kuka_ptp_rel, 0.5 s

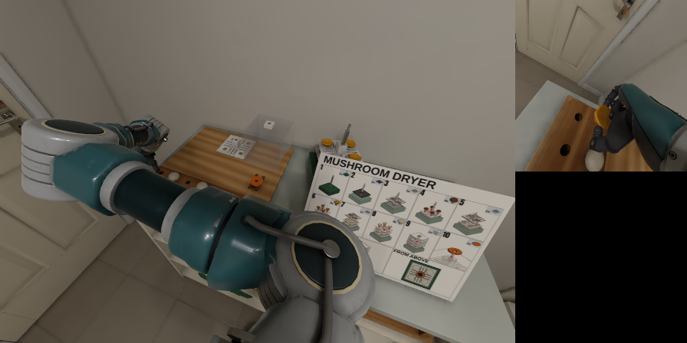R joints 98 -1 123 71 -69 -48 -80, 658 -420 88, 0 0 -100, 99 -12 0, 23, tips 16 21 107, 16 73 108, 6 44 67, -10 42 60, -21 40 54. Torso joints 738. Base. Head -68 45. Camera 86 -79 612, 26 -65 -71, -93 -37 0

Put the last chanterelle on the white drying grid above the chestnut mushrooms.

PTP_REL {A1 4.59, A2 -0.34, A3 -2.87, A4 10.09, A5 -1.86, A6 5.66, A7 11.27}
GRIP(19.4)
SET_index({index_x -0.2, index_y 1.2, index_z -0.3})
SET_little({little_x -0.9, little_y 0.3, little_z 1.0})
